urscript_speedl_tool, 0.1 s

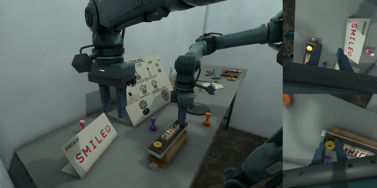R 146 299 474, 0 100 0, -12 0 -99, 25. L -72 172 325, 0 100 0, -83 0 56, 40. Base. Camera 374, -1 37 93, 100 2 0

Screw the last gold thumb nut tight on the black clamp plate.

speedl(in_tool([0.000, 0.000, 0.000, -0.01, 0.01, 2.23]), a=5) # right
rq_move(230) # right
speedl(in_tool([0.000, 0.000, 0.000, 0.00, 0.00, 0.00]), a=5) # left
rq_move(163) # left
set_base([0.000, 0.000, 0.00])
